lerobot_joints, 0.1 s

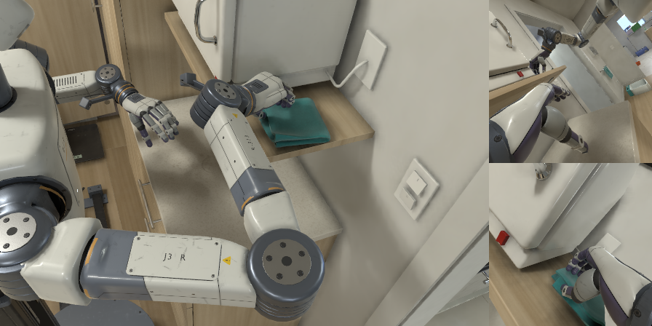R joints 93 30 -85 120 33 -68 75, 550 42 1203, 45 23 -86, 77 39 50, 29, tips 15 25 124, 21 69 125, 4 69 125, -12 69 122, -27 71 109. L joints -35 38 22 128 119 -58 -76, 329 207 1009, 30 -64 -71, -30 64 -71, 96, tips 15 12 123, 21 -106 124, 4 -106 125, -13 -107 122, -28 -104 102. Torso joints 773. Base. Camera 196 -584 1778, 31 61 -73, 93 -37 8
{"right_j1.pos": 93.1, "right_j2.pos": 29.8, "right_j3.pos": -84.7, "right_j4.pos": 120.2, "right_j5.pos": 32.7, "right_j6.pos": -67.7, "right_j7.pos": 75.0, "right_grip.pos": 30, "right_thumb_x.pos": 15.1, "right_thumb_y.pos": 25.0, "right_thumb_z.pos": 124.3, "right_index_x.pos": 21.0, "right_index_y.pos": 68.6, "right_index_z.pos": 125.2, "right_middle_x.pos": 4.1, "right_middle_y.pos": 68.7, "right_middle_z.pos": 125.3, "right_ring_x.pos": -12.4, "right_ring_y.pos": 69.2, "right_ring_z.pos": 121.8, "right_little_x.pos": -27.2, "right_little_y.pos": 70.8, "right_little_z.pos": 109.2, "left_j1.pos": -34.6, "left_j2.pos": 38.0, "left_j3.pos": 21.5, "left_j4.pos": 128.1, "left_j5.pos": 118.9, "left_j6.pos": -58.0, "left_j7.pos": -76.1, "left_grip.pos": 100, "left_thumb_x.pos": 15.1, "left_thumb_y.pos": 12.0, "left_thumb_z.pos": 123.1, "left_index_x.pos": 21.1, "left_index_y.pos": -105.7, "left_index_z.pos": 124.2, "left_middle_x.pos": 4.0, "left_middle_y.pos": -106.2, "left_middle_z.pos": 125.3, "left_ring_x.pos": -12.5, "left_ring_y.pos": -106.9, "left_ring_z.pos": 121.6, "left_little_x.pos": -28.1, "left_little_y.pos": -104.4, "left_little_z.pos": 102.2, "t1.pos": 773.0, "forward.pos": 0.0, "left.pos": 0.0, "turn_left.pos": 0.0}

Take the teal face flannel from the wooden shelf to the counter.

{"right_j1.pos": 93.0, "right_j2.pos": 29.8, "right_j3.pos": -84.8, "right_j4.pos": 120.2, "right_j5.pos": 32.6, "right_j6.pos": -67.8, "right_j7.pos": 75.0, "right_grip.pos": 21, "right_thumb_x.pos": 15.0, "right_thumb_y.pos": 29.4, "right_thumb_z.pos": 124.3, "right_index_x.pos": 21.0, "right_index_y.pos": 65.3, "right_index_z.pos": 125.2, "right_middle_x.pos": 4.1, "right_middle_y.pos": 64.5, "right_middle_z.pos": 125.2, "right_ring_x.pos": -12.4, "right_ring_y.pos": 64.2, "right_ring_z.pos": 121.8, "right_little_x.pos": -27.2, "right_little_y.pos": 65.8, "right_little_z.pos": 109.2, "left_j1.pos": -34.6, "left_j2.pos": 38.0, "left_j3.pos": 21.5, "left_j4.pos": 128.1, "left_j5.pos": 118.8, "left_j6.pos": -58.0, "left_j7.pos": -76.1, "left_grip.pos": 100, "left_thumb_x.pos": 15.1, "left_thumb_y.pos": 12.0, "left_thumb_z.pos": 123.1, "left_index_x.pos": 21.1, "left_index_y.pos": -105.7, "left_index_z.pos": 124.2, "left_middle_x.pos": 4.0, "left_middle_y.pos": -106.2, "left_middle_z.pos": 125.3, "left_ring_x.pos": -12.5, "left_ring_y.pos": -106.9, "left_ring_z.pos": 121.6, "left_little_x.pos": -28.1, "left_little_y.pos": -104.4, "left_little_z.pos": 102.2, "t1.pos": 773.0, "forward.pos": 0.0, "left.pos": 0.2, "turn_left.pos": 0.0}
